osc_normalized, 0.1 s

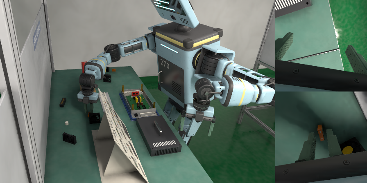R 573 -111 35, -1 1 -100, -80 60 1, 24. L 262 451 184, 1 1 -100, -74 68 0, 110. Base. Camera 925 1047 806, -45 -76 -46, -88 48 6

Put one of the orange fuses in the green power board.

[0.002, 0.000, -0.008, -0.004, 0.000, -0.003, 0.57, 0.000, 0.000, 0.000, 0.000, 0.000, 0.000, -1.00, 0.000, 0.000, 0.000]
